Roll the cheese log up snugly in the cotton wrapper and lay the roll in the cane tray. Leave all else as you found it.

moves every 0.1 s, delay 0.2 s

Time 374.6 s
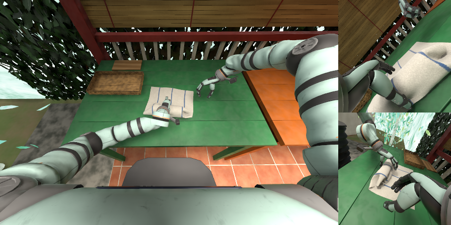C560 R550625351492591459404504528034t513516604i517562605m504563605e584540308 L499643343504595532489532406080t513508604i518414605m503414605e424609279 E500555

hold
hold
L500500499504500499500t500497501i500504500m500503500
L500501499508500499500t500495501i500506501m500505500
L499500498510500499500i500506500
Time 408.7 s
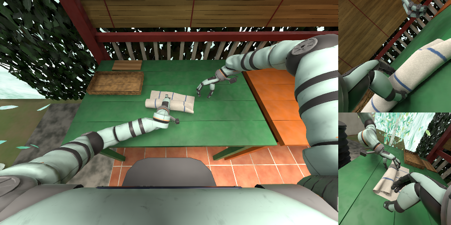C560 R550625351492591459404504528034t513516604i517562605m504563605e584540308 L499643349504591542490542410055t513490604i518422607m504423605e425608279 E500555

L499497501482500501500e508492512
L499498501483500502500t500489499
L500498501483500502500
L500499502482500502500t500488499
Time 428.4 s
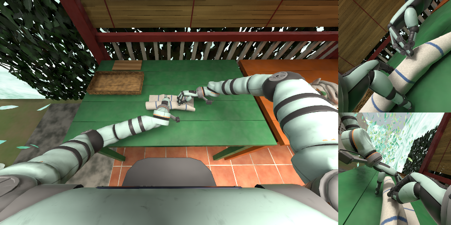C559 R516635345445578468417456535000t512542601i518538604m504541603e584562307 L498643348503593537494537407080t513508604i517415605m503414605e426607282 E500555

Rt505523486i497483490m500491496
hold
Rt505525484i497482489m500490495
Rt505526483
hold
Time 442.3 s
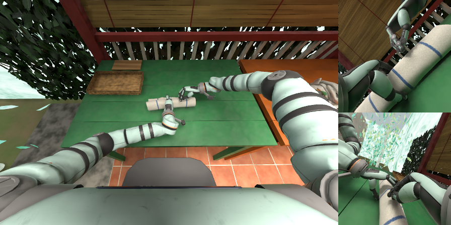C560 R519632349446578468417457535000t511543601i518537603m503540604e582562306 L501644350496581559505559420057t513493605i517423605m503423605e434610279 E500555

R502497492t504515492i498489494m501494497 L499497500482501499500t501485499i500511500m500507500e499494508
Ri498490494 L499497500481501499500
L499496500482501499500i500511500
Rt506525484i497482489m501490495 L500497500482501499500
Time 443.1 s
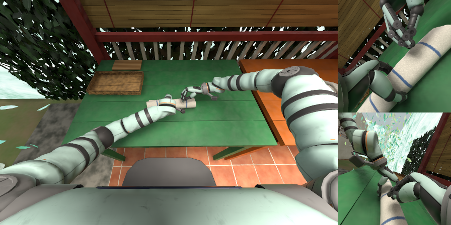C560 R521630346446578468417457535000t512544601i518537604m504541604e587558306 L501643349499599513503513401055t513492604i518424605m503425605e435606284 E500555

L500498500482501500500e512491511
L499498500482501500500e513489512
L499498500482501500500
L500498500482501500500
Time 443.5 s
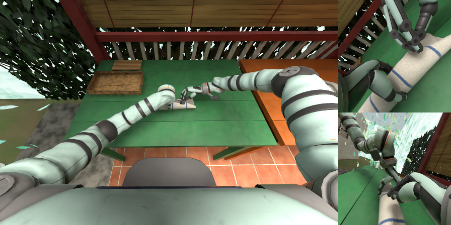C560 R521630346446578468417457535000t512544601i518537604m504540604e587558306 L501644349500599485501485401055t513492604i518424605m503425605e439603288 E500555

L500499500482501500500
L499499500482501500500
L499499500484501500500
L499499500488501500500
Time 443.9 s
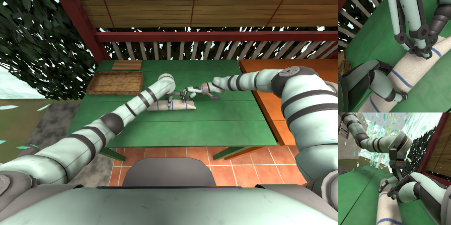C560 R521630346446578468417457535000t512544601i518537604m504540604e587558306 L501644349499591458500458409055t513492604i518424605m503425605e445597293 E500555

L500498499492501499500
hold
hold
hold
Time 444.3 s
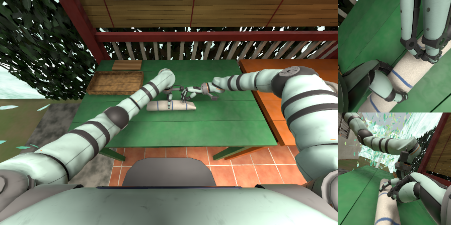C560 R521630346446578468417457535000t512544601i518537604m504540604e587558305 L501644348499583444498444417055t513492604i518424605m503425605e451592297 E500555

hold
hold
L498496498
hold
hold
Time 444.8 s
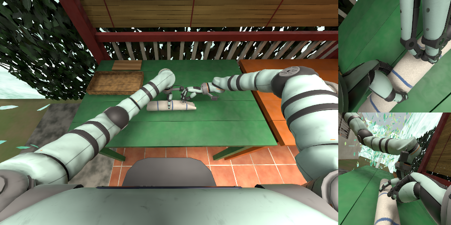C560 R521630346446578468417457535000t512544601i518537604m504540604e587558305 L501644348499583444498444417055t513492604i518424605m503425605e451592297 E500555

hold
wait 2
R496502499
R493506499
R492508499
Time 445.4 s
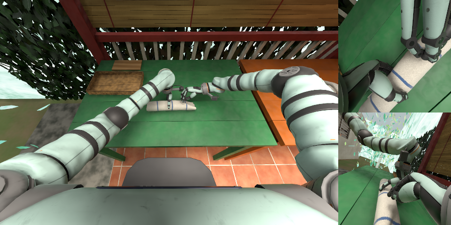C560 R521630346446578468417457535000t512544601i518537604m504540604e587558305 L500644348499583444498444417055t513492604i518424605m503424605e451592297 E500555

R492509498
R495508498
R498505499
hold
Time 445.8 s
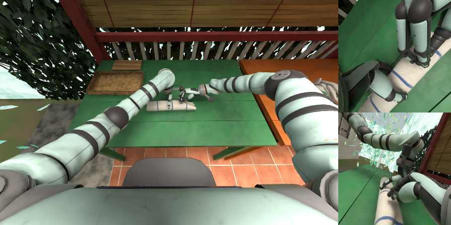C560 R518634346446578468417457535000t512544601i518537604m504540604e584561306 L501644348499583444498444417055t513492604i518424605m503424605e451592297 E500555

R499499498
hold
hold
hold
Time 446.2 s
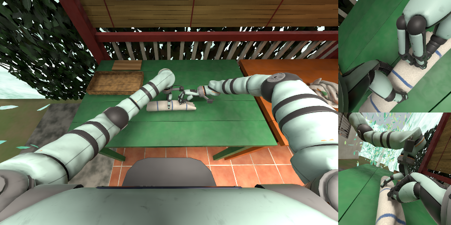C560 R518636346446578468417457535000t512544601i518537604m504540604e583563306 L501644348499583444498444417055t513492604i518424605m503424605e451592297 E500555

hold
hold
R500498498
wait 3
L499494501t500488500i500509501m501505500
L499491503t500499502i500501502m500498501
Ri496480487 L499492503504500500500t500512500i500494501m500491500
L499494501508500500500t500516499i500491500m500490500
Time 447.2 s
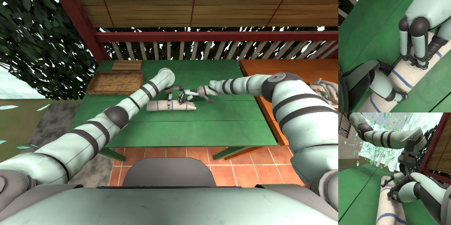C560 R518636346446578468417457535000t512544601i518537604m504540604e583563306 L500643349499583444498444417055t513492605i518424605m503424606e451592297 E500555

Ri496480488 L499496498512499500500t500515498i500490498
L498497496516499500500
Rt503514493i498490495m500494497 L499497494517500500500i500498499
L500498494517499500500
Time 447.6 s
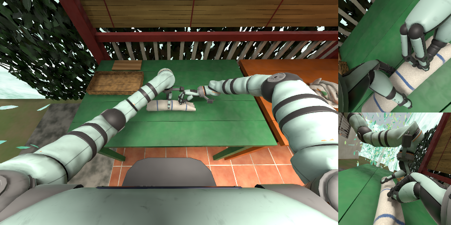C560 R518636346446578468417457535000t512544601i518537604m504540604e583563306 L500641350499590456499456410080t513507604i518415606m503414606e448594296 E500555

L500498495516499500500
Rt503512494i498491495m500495497 L500498495516500500500i500497499
Rt503511495i499491496m500495498 L500498494517500500500e486508492
Ri498492496m501495498 L500499494517499500500
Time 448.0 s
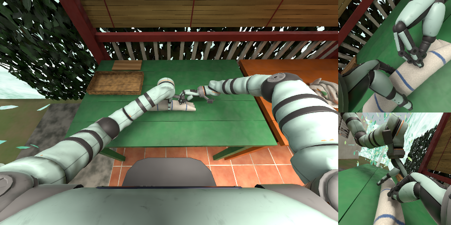C560 R518636346446578468417457535000t511543602i518538604m503541604e583563306 L501641349500598481499481402080t513508604i518417606m503414606e441601291 E500555

Rt505521487i498484491m502491495 L500499494517499500500
Rt504514493i499488494m501493497 L500499495517499500500
Rt503505498i499496498m501497499 L500500495516499500500
Rt503501500i499498499m502498499 L500500495516500501500
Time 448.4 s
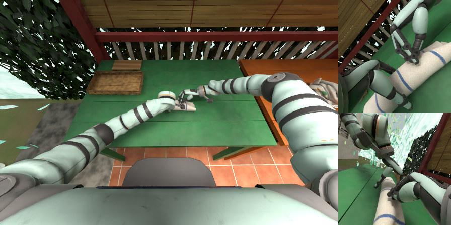C560 R518636346446578468417457535000t511544601i518537604m502540604e583563306 L501641348500600507501507400080t513509604i518416606m503414606e435605286 E500555

Rt503500500i499499499m502499499 L501503496517500501500
Rt504517490i498487493m501492495 L500506497516499500500e496504495
Rt506523485i498482490m501489494 L500503498510500500500
Rt506524484i498481489m502489494 L500500499504500500500
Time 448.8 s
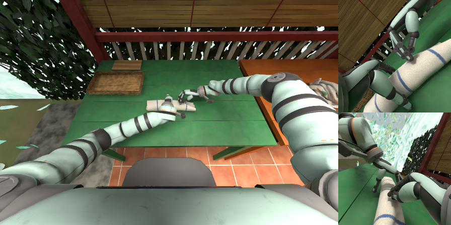C560 R518635346446578468417457535000t511544601i517538604m503541605e583563306 L501642347499595531501531405080t513509604i518416606m503414606e433608282 E500555

Rt506521487i498485491m502491495
Rt505517490i499488493m501492495
Rt505518490m501491495
Rt505523485i498485491m500490494
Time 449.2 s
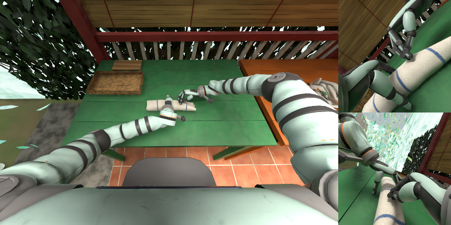C560 R518635346446578468417457535000t512546600i517535603m504541605e583563306 L501643347499593537502537407080t513509604i518416606m503414606e432608281 E500555

Rm500490494 L499500499t500493501i500502500m500503500
Rt505513493i499490495m502494497 L499502499501502500500i500502500
Rt503498501i499500500m501499499 L499503500503502500500t500494500i500501499m500504499
Rt503501500i499497499m501497499 L500502500505501500500t500496500i500498499m500504500
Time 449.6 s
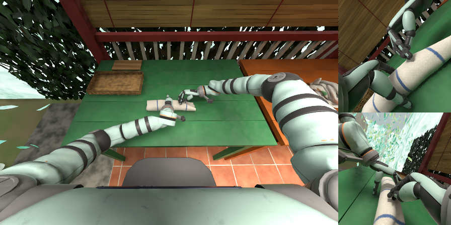C560 R518635346446578468417457535000t511548600i517536603m503540604e583563306 L501643347499593537501537407076t513505605i518418607m503415606e432608281 E500555

Rt504509496i499491496m501494497 L500500499507500500500t500497500m500504500
Rt504513493i499489494m501492496 L500500498507500500500t500496500i500495498m500505500
Rt504509495i499491495m501494496 L500500498506500500500t500496500i500492498m500505500
Rt502500500i500498499m501498499 L500499499504500500500t500496500m500505500
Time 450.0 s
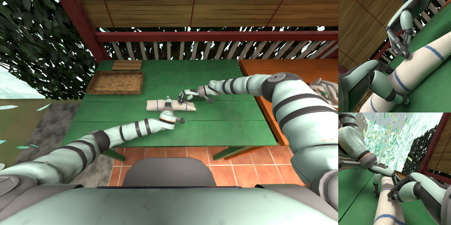C560 R518635346446578468417457535000t511547600i517536603m503541605e583563306 L501644347500589545500545411066t513500605i517421607m503420606e431609281 E500555

Rt504509495i499492496m502495497 L499499499502500500500t500496500m500505500
Rt505519487i498485491m501491494 Lt500496500m500505500
Rt505518488i498486491m501491494 Lt500496500m500505500
Rt505520487i498485491m500491494
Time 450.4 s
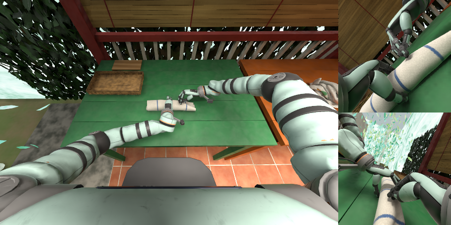C560 R518635346446578468417457535000t512547600i517536603m504540605e583563306 L501644347500587549500549413063t513495605i518414605m503424605e431609280 E500555

Rt506520487i498485491m501490495 Lm500500499
hold
Ri498485491 Lt499496500
Rt502502499i499497498m500497498 Lm500501500
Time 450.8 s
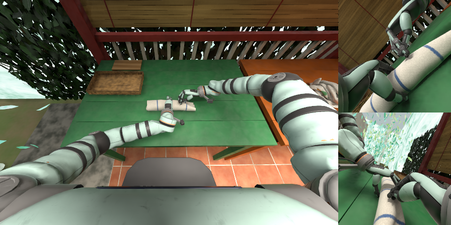C560 R518635346446578468417457535000t512549599i517535603m504540604e583563306 L501645347500587549500549413063t513494605i518413605m503423605e431609280 E500555

Rt502500500i499498499
Rt504513493i499489494m500493496 Lt500494500i500504501m500503500
Rt506521486i498484490m501490494 Lt501486499i500509502m500506500
Rt505516490i499487492m502492495 L500499500t501479498i500513503m500509500
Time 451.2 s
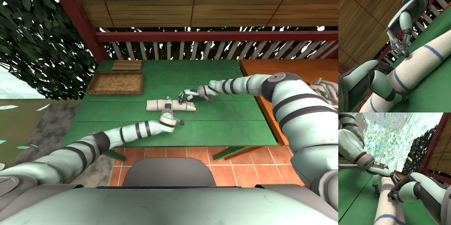C560 R518635346446578468417457535000t511547600i517536603m503540604e583563306 L501645347500587549500549413063t513493605i518413605m503423605e431609280 E500555

Rt505510494i499491495m502494496 Lt501479497i500511502
Rt505514491i499489494m502492495 Li500509501m500511499
Rt506516489i498488492
Rt505514492i499488493m502493496 Lt501480497
Rt505512493i499490494 Lt501479497i500509501
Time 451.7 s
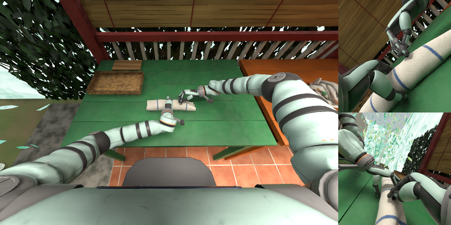C560 R518635346446578468417457535000t511550599i517535603m502539604e583563306 L502645348500587549500549413057t513491605i517421607m503422605e431609280 E500555

Rt506515490i499488493m502492496 Lm501512499
Rt506513492i499489494m502493496
R500497499t505514491i499488493
R504492499t505513492i499488493
R510486498t505510494i499489494m501494496
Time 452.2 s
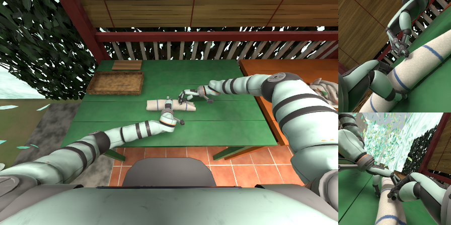C560 R518635346446578468417457535000t511550598i517535603m503539604e583563306 L502645348500587549500549413057t514491605i518422607m503422605e431609280 E500555

R518481498500499498500t505512493i499489493m501493496
R524480499500499496500
R527482501500498494500t505515490i498486492m501492496
R530485502500497492500t505518488i498486491m500495497
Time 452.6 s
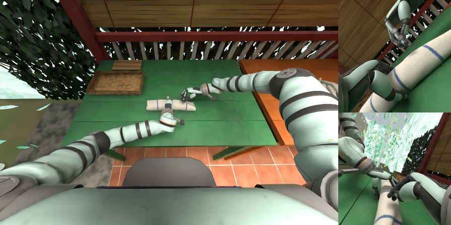C560 R523631346447578468417458535000t511550598i517535602m503539603e587558306 L502645348500587549500549413057t514491605i518422607m503422605e431609280 E500555

R531486502499497491500
R531486501499498491500t503500500i499497498m500502501 L500498499
R530486501500498491500t505512492i499490494m501497498e502480499 L500496499
R530486501500497491500t505514490i498487492m501496497e501482499 L500493499
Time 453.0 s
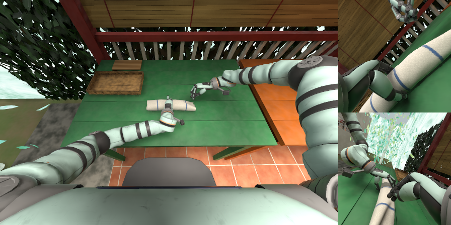C560 R536624347457584466411467533000t511551598i517533602m504536602e592548304 L501645348500587549500549413057t514491605i518422607m503422605e431609280 E500555

R530485501499497491500t506516489i499485491m501495498 L499489499
R529486501499497491500t506516489m501495498 L499486498t500478496
R523488500500498492500i498487492 L499483499
R515492499500499495500t505511493i499489494m501497499 L499479499e498496505
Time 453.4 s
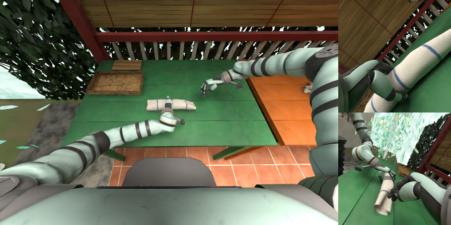C560 R550619348469588465407479530000t511552597i517533602m503535601e594540303 L502643347500587549500549413056t514492605i518422607m504423605e431609280 E500555

R507495499500499497500 L499476498t500478496i500509500e498495505
Rt504507496i499491495m501499499 L499476498t500478496m500511499e499497504
Rt503498502i500497498m500502501 L499475498e500497504
Rt503503498i499493496m500501500 L499475499501500500500t500477496i500510500
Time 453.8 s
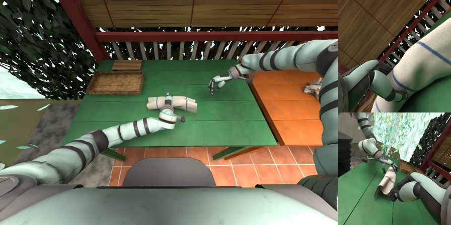C560 R558616348477590464405487528000t511551598i517536603m504535602e595536302 L501635347500587549500549413055t514491605i518422607m504424605e430608281 E500555

Rt505516489i498484490m500497498 L499475499m500512499
Ri498485491 L500476499
L500478499
Ri498486491 L500483499t500476496
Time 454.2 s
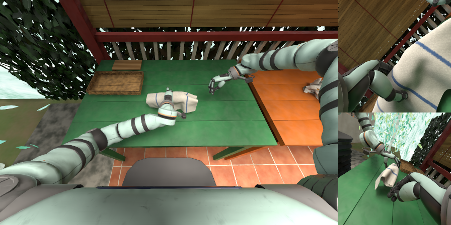C560 R558616348477590464405487528000t512551598i517534602m504534600e595536302 L501625347500587549500549413055t514491605i518423606m504424605e430607282 E500555

L499487499
L499491499
L499494499
hold
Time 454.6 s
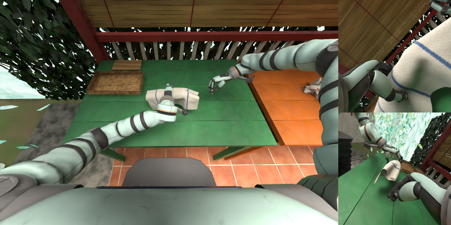C560 R558616348477590464405487528000t512552597i517534602m504534600e595536302 L502619347500587550500550413055t514491605i518423606m503424605e431607283 E500555

hold
hold
hold
Rm500497499 L499498498
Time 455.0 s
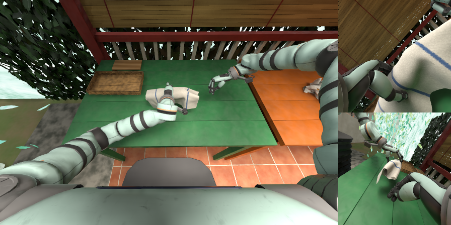C560 R558616348477590464405487528000t512552598i517533602m504534600e595536302 L502618348500587550500550413055t514491605i518423606m503424605e431607283 E500555

hold
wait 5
L498495499500499502500t501473494i500512500m500513498e500497504
L496492501500498504500t501468492i499516500m500515498
L495489503500497505500t501467492
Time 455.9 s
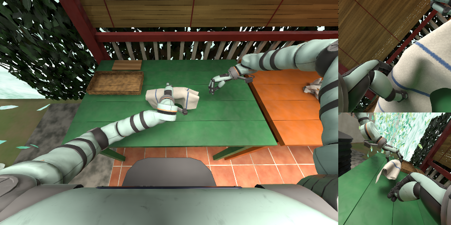C560 R558616348477590464405487528000t512552598i517533602m504534600e595536302 L502618347500587550500550413055t514491605i518423606m503424605e431607283 E500555

L495487504500496507500i500516500
L495486504500495508500t501466492i500517500m501515498
L494486506501495508500t501466491m501516497
L488489511501497507500
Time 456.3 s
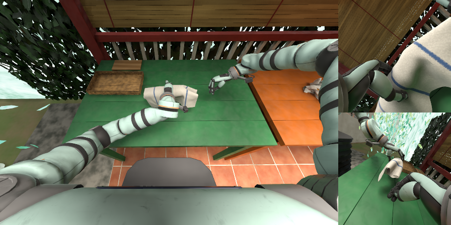C560 R558616348477590464405487528000t512552598i517533602m504534600e595536302 L500615349491587549500549413054t514491605i517424606m503425605e434606284 E500555

L481492517500498506500m500516498
L478494521500497505500e489487512
L478494522501497505500i500517499
L478494521501498505500t501465491
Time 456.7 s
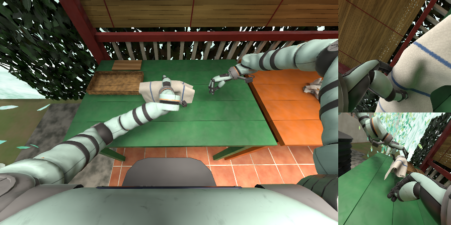C560 R558616348477590464405487528000t512552598i517533602m504534600e595536302 L494611355479585548499549413054t514491605i518424606m503425605e435604287 E500555

L477496520
L476496519501500501500i500518499
L475497519m500516497
L476497519e483486508
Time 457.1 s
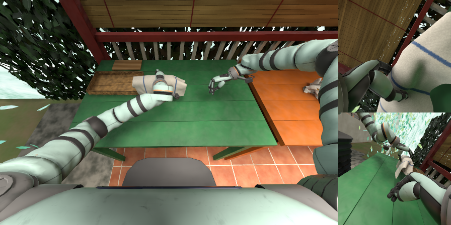C560 R558616348477590464405487528000t512552598i517533602m504534600e595536302 L485610365472583548499550413054t514492605i518424606m503425606e429599291 E500555

L476498519e484485508
L476498519501500500500e485486506
L476497520
L476497519
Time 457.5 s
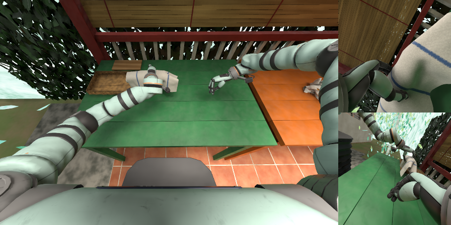C560 R558616348477590464405487528000t512552598i517533602m504534600e595536302 L474610374472583548498550413054t514492605i518424606m503426605e422593294 E500555

L476497519501500500500
L476498519
L477498519
L476497519501500500500
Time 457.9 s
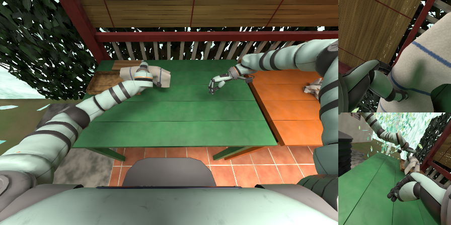C560 R558616348477590464405487528000t512552598i517533602m504534600e595536302 L464610383472582549498551414054t514492605i518424606m503426605e416588295 E500555

L476496519e494486506
L476497519e495486506
L477497519501500500500e498488506
L477497519e500489506
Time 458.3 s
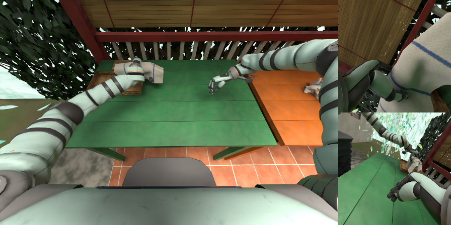C560 R558616348477590464405487528000t512552598i517533602m504534600e595536302 L454610393472582550499552414054t514492605i518424606m503426605e413583297 E500555

L477497518501500500500e501489506
L481497514
L487496510501500500500
L494497504
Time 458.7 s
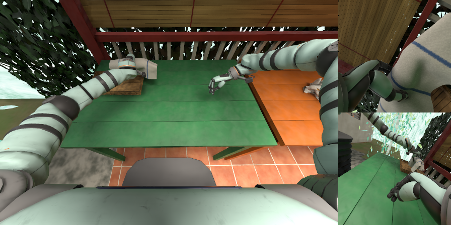C560 R558616348478590464405487528000t512552598i517533602m504534600e595536302 L444611402472582550499552415054t514492605i518424606m503426605e412578299 E500555

hold
hold
hold
hold
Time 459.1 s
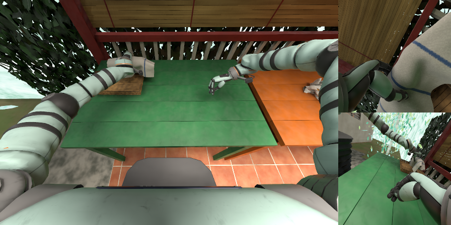C560 R558616348478590464405487528000t512552598i517533602m504534600e596536302 L440611405472581551499553415054t514492605i518424606m503426605e412577300 E500555

L500496498
hold
L501496498
hold
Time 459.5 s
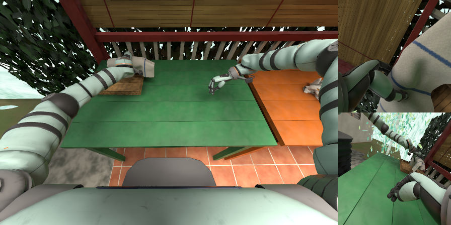C560 R558616348478590464405487528000t512552598i517533602m504534600e595536302 L440611405472581551499553415054t514492605i518424606m503426605e412577300 E500555

hold
hold
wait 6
B501502500
B501504500
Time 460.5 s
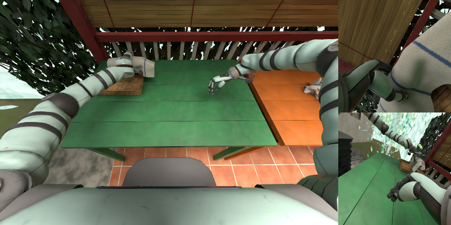C560 R558616348478590464405487528000t512552598i517533602m504534600e595536302 L440610405472581551499553415054t514492605i518424606m503426605e412577300 E500555

B501505500
B502505500
B502506500
L500497498 B502507500
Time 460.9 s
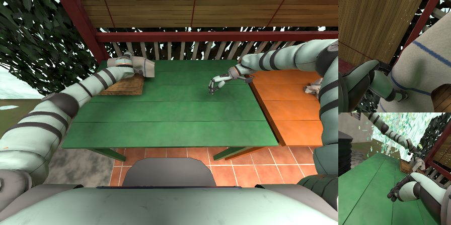C560 R558616348477590464405487528000t512552598i517533602m504534600e596536302 L440610405472581551499553415054t514492605i518424606m503426605e412577300 E500555

B503508500
B503509500
B503510500
B503510500
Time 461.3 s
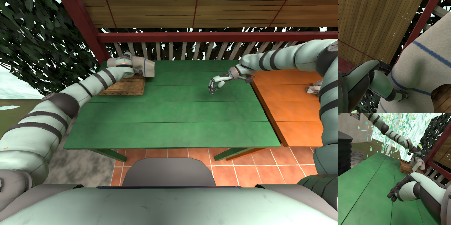C560 R558616348477590464405487528000t512552598i517533602m504534600e596536302 L440610405472581551499553415054t514492605i518424606m503426605e412577300 E500555

B504510500
B504510500
B503510500
B503509500
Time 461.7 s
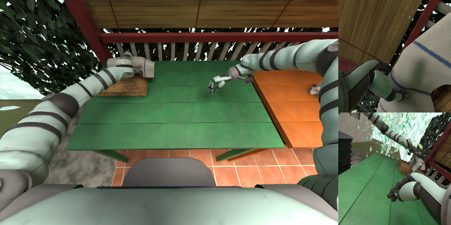C560 R558616348478590464405487528000t512552598i517533602m504534600e596536302 L440610405472581551499553415054t514492605i518424606m503426605e413577300 E500555

B503509500
B503508500
B502508500
B502507500
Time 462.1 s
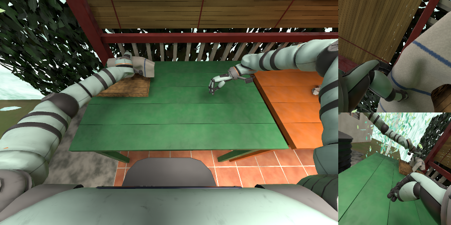C560 R558616348478590464405487528000t512552598i517533602m504534600e596536302 L440610405472581551499553415054t514492605i518424606m503426605e413577300 E500555

B502506500
B502505500
B501504500
hold
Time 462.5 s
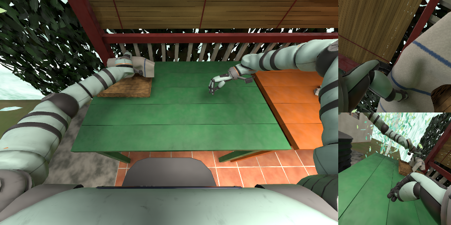C560 R558616348478590464405487528000t512552598i517533602m504534600e596536302 L440610405472581551499553415054t514492605i518424606m503426605e413577300 E500555

hold
B501501500
hold
B501502500
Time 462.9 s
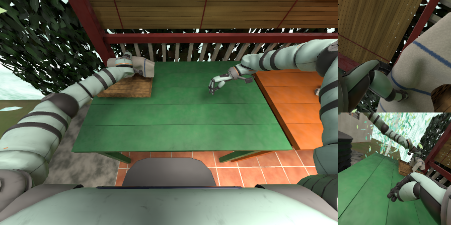C560 R558616348478590464405487528000t512552598i517533602m504534600e596536302 L440610405472581551499553415054t514492605i518424606m503426605e412577300 E500555

B501504500
B501505500
B502506500
B502507500
